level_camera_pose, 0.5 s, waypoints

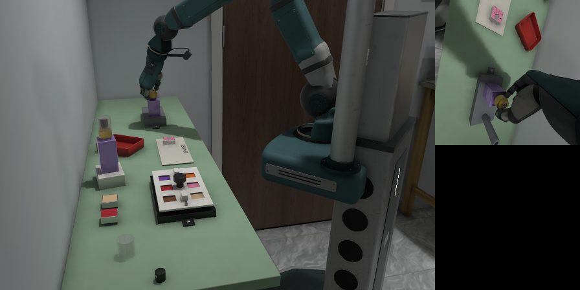R -222 306 1285, -10 70 71, -52 57 -64, 17, tips 15 24 124, 15 70 125, 6 43 74. Camera 1218, 0 36 93, 100 0 0
R445576571490570571448557436017t500500500i500500500m500500500

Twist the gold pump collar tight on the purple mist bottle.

R444577572515579559445556439000t501509498i501490498m500500497
